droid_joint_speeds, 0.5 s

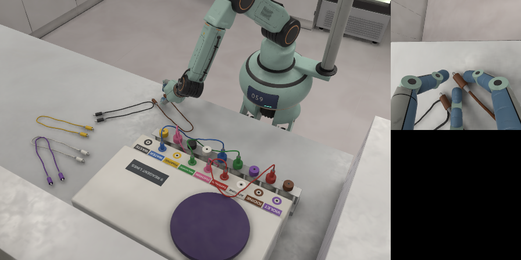R joints 19 39 109 -61 55 -32, 350 -325 22, -34 -67 -66, 30 59 -75, 27, tips 0 -21 147, 17 12 147, -18 13 147. Torso joints 298. Base. Camera 1360 392 1027, -62 -35 -70, -50 86 1

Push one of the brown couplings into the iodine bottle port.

[0.00, 0.00, 0.00, 0.00, 0.00, 0.00, 0.87, 0.000, 0.000, 0.000, -0.013, -0.026, -0.001, 0.015, -0.025, -0.001, 0.000, 0.000, 0.000, 0.000]
